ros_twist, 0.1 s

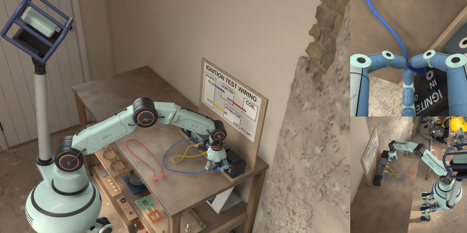R 581 -268 36, 7 0 -100, 100 3 7, 9, tips 0 -12 132, 11 6 133, -12 6 133. Base. Camera -294 -1181 1258, 46 67 -59, 83 -56 1

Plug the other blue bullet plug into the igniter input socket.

twist: {linear: {x: 0.004, y: -0.002, z: -0.005}, angular: {x: 0.00, y: 0.00, z: 0.00}}
gripper: {position: 0.000}
thumb: {thumb_x: 0.000, thumb_y: 0.000, thumb_z: 0.000}
index: {index_x: 0.000, index_y: 0.000, index_z: 0.000}
middle: {middle_x: 0.000, middle_y: 0.000, middle_z: 0.000}
cmd_vel: {linear: {x: 0.000, y: 0.000}, angular: {z: 0.00}}
